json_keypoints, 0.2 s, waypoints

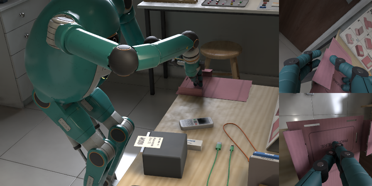R 515 2 17, 0 35 -94, 0 94 35, 0, tips 0 21 144, 12 23 158, -12 22 157. L 494 138 36, 93 4 -37, 29 -69 66, 18, tips 0 18 146, 12 -17 147, -12 -18 147. Base. Camera 915 -1310 725, -39 79 -47, 91 41 -8
{"right": {"points": [514.5, -40.6, 129.3, 515.0, -7.4, 13.5, 515.0, 11.3, 20.6], "thumb": [0.0, 20.6, 143.9], "index": [11.5, 23.2, 157.5], "middle": [-11.5, 22.2, 157.4]}, "left": {"points": [382.8, 133.3, 79.9, 499.9, 124.9, 48.5, 488.9, 151.0, 23.4], "thumb": [0.0, 17.6, 145.7], "index": [11.5, -17.0, 146.8], "middle": [-11.5, -17.8, 146.8]}, "base": [0.0, 0.0, 0.000]}

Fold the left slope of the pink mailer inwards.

{"right": {"points": [514.6, -39.5, 123.4, 514.4, -7.7, 7.3, 514.5, 11.0, 14.1], "thumb": [0.0, 34.5, 134.3], "index": [11.5, 14.4, 156.4], "middle": [-11.5, 9.8, 155.5]}, "left": {"points": [383.3, 126.7, 82.1, 500.3, 118.3, 50.3, 489.4, 144.1, 25.6], "thumb": [0.0, 17.7, 145.8], "index": [11.5, -16.9, 146.9], "middle": [-11.5, -16.8, 146.6]}, "base": [-0.1, 0.0, 0.000]}
